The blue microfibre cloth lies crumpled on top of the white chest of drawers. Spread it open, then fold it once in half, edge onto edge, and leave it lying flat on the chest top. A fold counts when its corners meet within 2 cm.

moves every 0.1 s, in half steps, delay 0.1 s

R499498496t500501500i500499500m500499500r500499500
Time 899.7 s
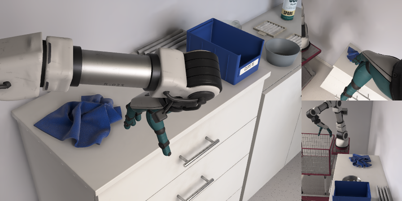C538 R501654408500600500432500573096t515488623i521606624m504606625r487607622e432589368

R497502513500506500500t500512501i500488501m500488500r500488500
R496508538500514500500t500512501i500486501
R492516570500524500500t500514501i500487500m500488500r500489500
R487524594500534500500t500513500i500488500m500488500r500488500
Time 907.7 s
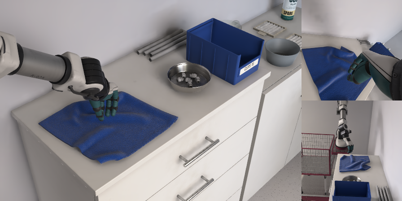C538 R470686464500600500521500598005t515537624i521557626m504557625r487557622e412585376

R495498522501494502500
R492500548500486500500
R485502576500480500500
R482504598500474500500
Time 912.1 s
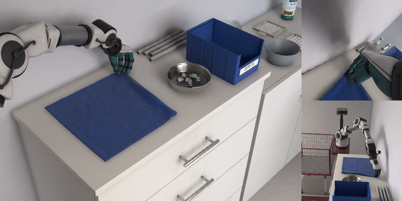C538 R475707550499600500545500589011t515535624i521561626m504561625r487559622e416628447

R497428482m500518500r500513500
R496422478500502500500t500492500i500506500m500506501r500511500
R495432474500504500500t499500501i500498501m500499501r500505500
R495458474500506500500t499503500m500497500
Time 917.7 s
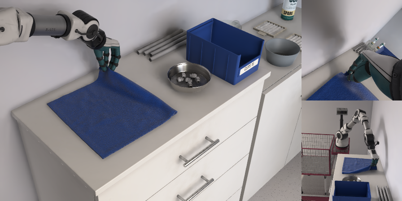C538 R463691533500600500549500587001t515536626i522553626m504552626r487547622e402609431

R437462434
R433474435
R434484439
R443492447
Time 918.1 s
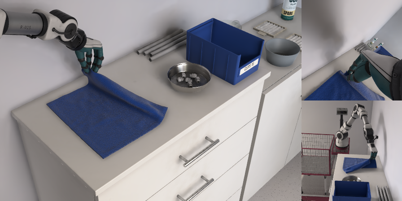C538 R450686520500600501550500587001t515536626i522553626m504552626r487547622e393599417

R458496457
R477500477
R491498490
hold
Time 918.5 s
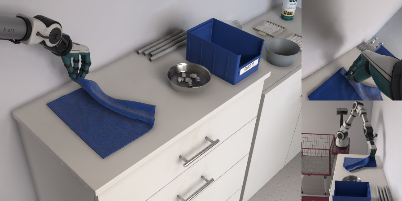C538 R444686515500600500550500587001t515536626i522553626m504552626r487547622e390596412

hold
hold
hold
hold
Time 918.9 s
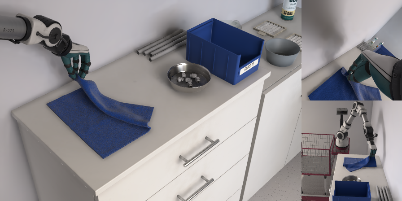C538 R444686515500600500550500587001t515536626i522553626m504552626r487547622e390596412

R499494496500502500500
R495488495500504500500
R490486494500506500500
R478510493500502500500
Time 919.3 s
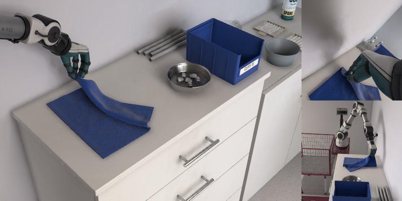C538 R443685515500600500552500585001t515536626i522553626m504552626r487547622e388596412

R469542492500496500500
R466562496500492500500
R475564500
R483560505500496500500
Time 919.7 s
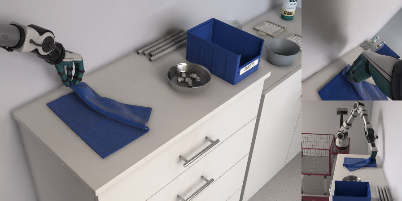C538 R437696515500600500549500587001t515536626i522553626m504552626r487547622e387598414

R489550505
R494526502
hold
hold
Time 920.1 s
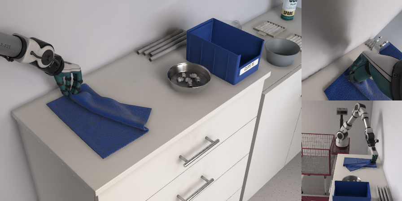C538 R435704515500600500548500587001t515536626i522553626m504552626r487547622e388600418

hold
Rt500511497i499494498m500499499r500503500
Rt500500498i500505500m500508500r500508500
Rt500488499i500516501m500519501r499526502
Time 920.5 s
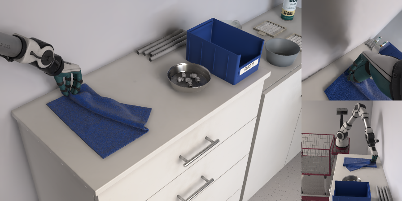C538 R435703515500600500548500587003t515536626i521554626m504554626r487550621e388600418

Rt500483499i500520500m500516500r499526501
Rt500484499i499517498m500514499r501517499
Rt500492499i499508498r501506498
Ri500503499
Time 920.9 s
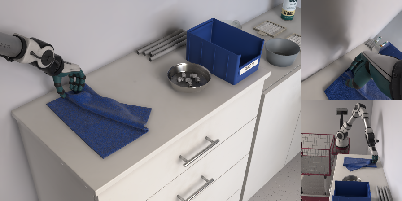C538 R435703515500600500548500587039t515520624i521574625m504573625r487574622e388600418

Rr500501500
R499494498
hold
R499492498
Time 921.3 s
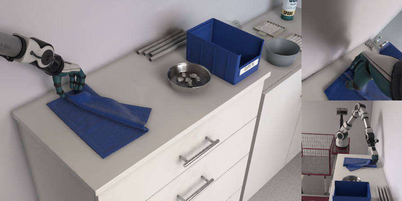C538 R435703516500600500548500587041t515519624i521574625m504574625r487575622e388600418

R501492498
R501480496
R501458496
R513436493502502499500
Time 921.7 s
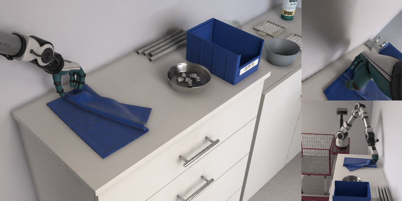C538 R435699515500600500548500587041t515519624i521574625m504574625r487575622e387599416

R538428488500508500500
R569442480500514500500
R596470473500520500500
R611492467500524500500
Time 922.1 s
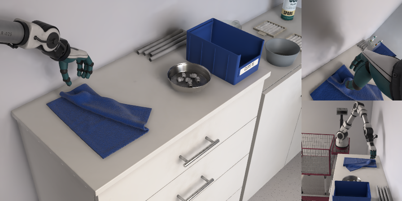C538 R448689512500600500556500583041t515519624i521574625m504574625r487575622e390597413

R619498465500528500500
R617498463500528500500e525516531
R615500466499526498500
R615498466499524498500
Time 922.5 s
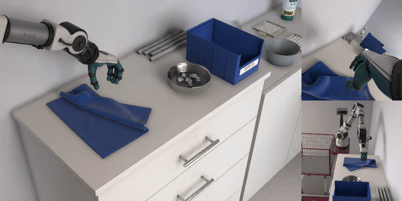C538 R472689506500600500571500570041t515519624i521574625m504574625r487575622e396600419

R617498465500526500500
R611498467502526499500
R603500469501522498500
R588498473499520498500
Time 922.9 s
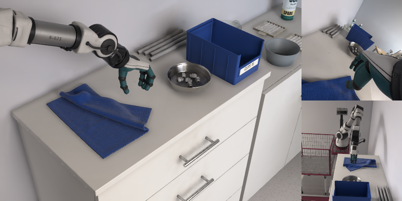C538 R496690499500600500582500557041t515519624i521574625m504574625r487575622e405604425

R565496479500514500500
R540498487500510500500
R518496491
hold
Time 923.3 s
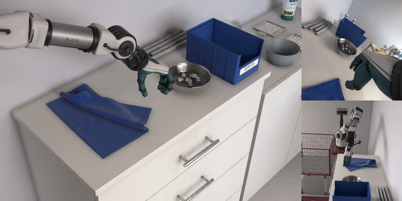C538 R505690497500600500586500550041t515519624i521574625m504574625r487575622e409607428

hold
hold
R481514497
R464532495501500502500
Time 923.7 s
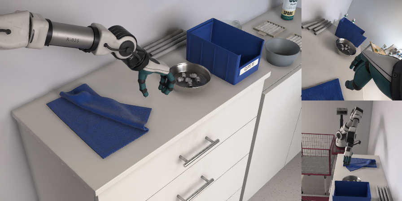C538 R505691497500600500586500550041t515519624i521574625m504574625r487575622e408607428

R455548493499498502500
R465554493
R478554495
R491546498
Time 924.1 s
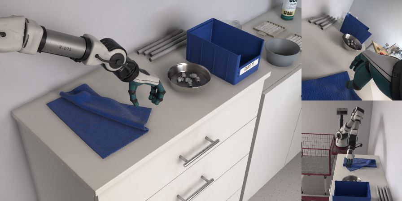C538 R497702496499600499586501551041t515519624i521574625m504574625r487575622e406608429

R499534498
R501524496
R501512496
hold
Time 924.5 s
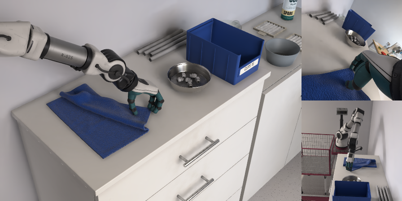C538 R497708496499600499586501551041t515519624i521574625m504574625r487575622e407609431

R499498498
hold
hold
Rt500501501
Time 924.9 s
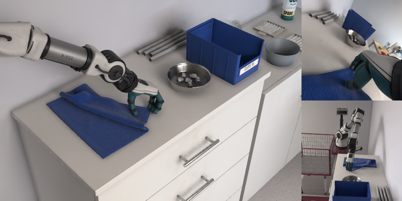C538 R497708496499600499586501551041t515519624i521574625m504574625r487575622e407609431

Rt500504500i500496500m500495500r500495500
Rt500505500
Rt500505500i500496500r500495500
Rt500504500i500496500m500495500r500495500
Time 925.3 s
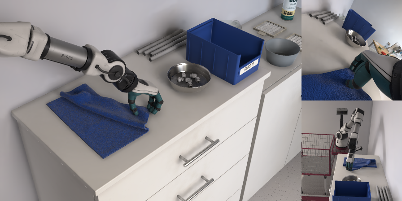C538 R497708496499600499586501551033t515523624i521571625m504570625r487570622e407609431

Rt500504500i500496500r500495500
Rt500504500i500496500m500495500r500495500
Rt500504500i500496500m500495500r500495500
Rt500504500i500496500m500495500r500495500
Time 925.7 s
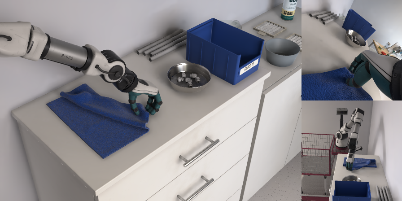C538 R497708496499600499586501551023t515527624i521566625m504564625r487564622e407609431

Rt500504500i500496500m500495500r500495500
Rt500505500i500496500m500495500r500495500
Rt500505500i500496500m500495500r500495500
Rt500505500i500496500m500495500r500495500
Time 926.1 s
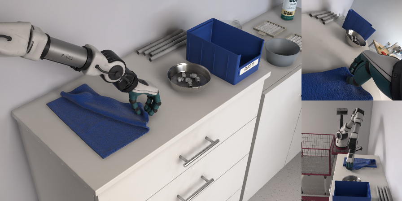C538 R497708496499600499586502551013t515531625i521561625m504558625r487557622e407609431

Rt500505500i500496500m500495500r500495500
Rt500505500i500496500m500495500r500495500
Rt500506500i500496501m500494500r500495500
Rt500506499i500496500m500494499r500494500
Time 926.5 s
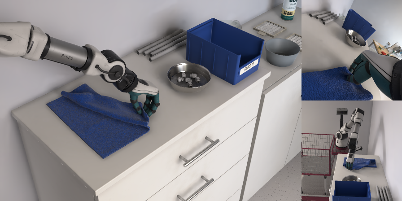C538 R497708496499600499586502551005t515535625i521556626m503553626r487551622e407609431

Rt500508499i500494500m501494499
Rt500504499i500493499
Ri500492498
Rt500510497i499495498
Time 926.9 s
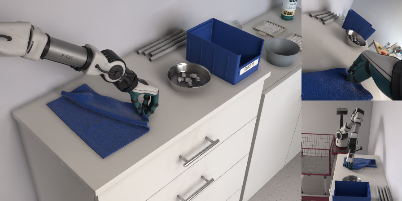C538 R497708496499600499586501551003t515534626i522552626m504550627r487547622e407609431

Rt501515496i499494498m500495498
hold
hold
hold
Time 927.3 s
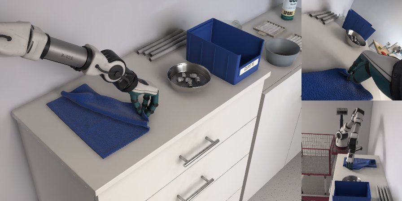C538 R497708496499600499586502551002t515534626i521552626m504550627r487547622e407609431

R494474493500496500500
R488448487502492499500i499493497
R482422480501486498500
R477414475501478498500
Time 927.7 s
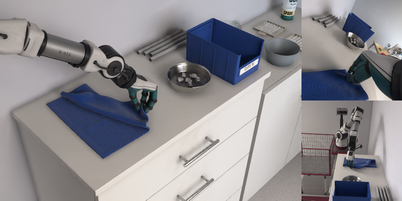C538 R495700494499600500583501556002t515535626i521553626m504551627r487547622e406604425

R473414468502472499500
R469422461502466499500
R462440456500462500500
R456456450500462500500
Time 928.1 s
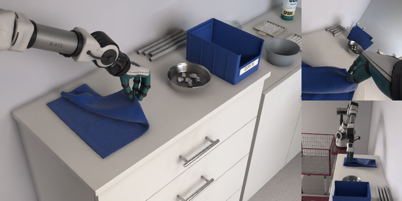C538 R488685487500600500568500573002t516535626i521553626m504551627r487547622e408593405

R448474443500462500500
R444490438501464502500
R447510431501464502500
R452528428501464502500
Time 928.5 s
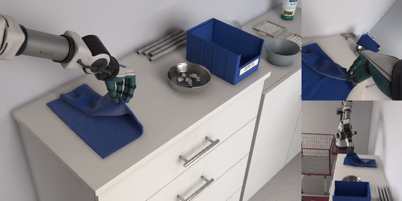C538 R477683475500600500547499588002t516535626i521553626m504551627r487547622e410587387

R463544429500468500500m501495497
R473550435500474500500
R481550445498480501500
R490540461498486501500
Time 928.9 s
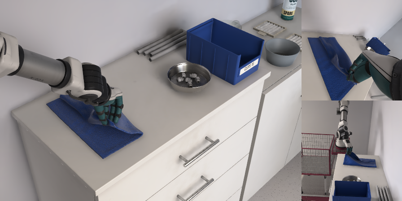C538 R471693462500600500529500596001t517536626i521554626m504550627r487547622e411586380

R496522478500492500500
hold
hold
hold
